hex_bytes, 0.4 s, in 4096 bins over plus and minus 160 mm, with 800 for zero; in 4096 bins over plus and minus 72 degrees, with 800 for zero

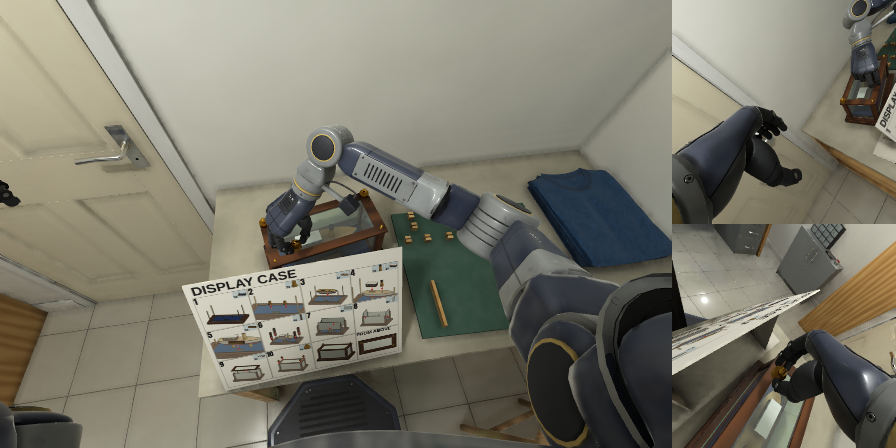R -88 558 318, 4 100 0, -85 3 -52, 17, tips 15 29 124, 24 62 126, 6 61 125, -10 42 56, -22 41 51. L -457 318 209, 8 98 19, -36 21 -91, 66, tips 15 -6 125, 21 -87 125, 4 -87 125, -12 -88 122, -27 -89 109. Base. Head -9 56. Camera 1577, 0 83 55, 100 0 0

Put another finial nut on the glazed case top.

73CA569108088076C4F9A8008008008008008008008008008008008008008008007FC802801800800800505800800800800800800800800800800800800800800800800800800800800
